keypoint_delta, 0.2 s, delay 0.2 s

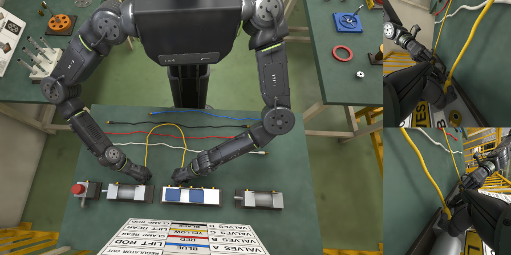R -222 906 77, 4 83 -55, 100 0 8, 1, tips 19 30 89, 16 50 92, 5 38 53, -9 36 47, -18 35 43. L -59 906 67, -11 82 -56, 98 0 -19, 1, tips 20 -30 89, 15 -49 92, 5 -38 53, -9 -36 47, -19 -35 43. Base. Camera 950, -1 94 34, 100 1 0

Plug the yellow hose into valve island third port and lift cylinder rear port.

R499500499503500500494500500t500514492i503484490m500500500r500499500l500500500 L498498498496501501504501499t499486492i503515491m500500501r500500500l500500500 B500500500
